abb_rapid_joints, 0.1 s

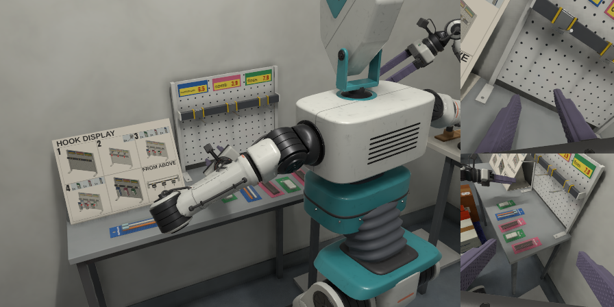R joints -37 70 95 125 -50 96 -15, 288 -336 397, 53 57 -63, 76 -65 4, 128. L joints 29 65 -59 129 -21 -44 -55, 541 207 150, 94 -25 -24, -5 -78 63, 53. Torso joints 305. Base. Camera -649 733 804, 80 -40 -45, -47 -88 -6
T_ROB_R: MoveAbsJ [-37.1,69.5,95.4,124.7,-49.7,95.5,-15.2], vmax, fine, tool0;
T_ROB_R: g_MoveTo 128.0;
T_ROB_L: MoveAbsJ [28.9,65.3,-59.4,128.5,-21.2,-43.6,-54.7], vmax, fine, tool0;
T_ROB_L: g_MoveTo 52.5;
Set_torso [305.2];
Set_base [0.0,0.0,0.0];

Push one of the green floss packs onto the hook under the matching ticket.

T_ROB_L: MoveAbsJ [34.2,64.4,-63.8,130.9,-10.3,-51.0,-67.5], vmax, fine, tool0;
